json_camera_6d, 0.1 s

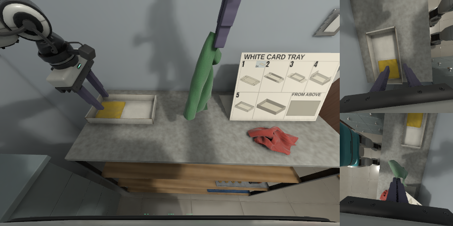R 119 -174 281, -1 66 75, 3 -75 66, 2. L -260 -48 445, 6 51 86, -1 86 -51, 50. Base. Head 0 49. Camera 1355, 0 -66 -75
{"right": {"position": [0.119, -0.174, 0.281], "rotation": [-1.000, -0.026, 0.010, 0.026, -0.750, 0.661], "gripper": 0.002}, "left": {"position": [-0.260, -0.048, 0.445], "rotation": [0.998, -0.019, -0.058, -0.013, 0.858, -0.514], "gripper": 0.050}, "base": [0.000, 0.000, 0.000], "head": [0.000, 0.848]}

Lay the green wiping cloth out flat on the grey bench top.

{"right": {"position": [0.118, -0.174, 0.281], "rotation": [-0.995, 0.078, -0.070, -0.105, -0.746, 0.658], "gripper": 0.000}, "left": {"position": [-0.256, -0.053, 0.438], "rotation": [0.992, -0.061, -0.114, -0.010, 0.844, -0.536], "gripper": 0.050}, "base": [0.000, 0.000, 0.000], "head": [-0.001, 0.848]}
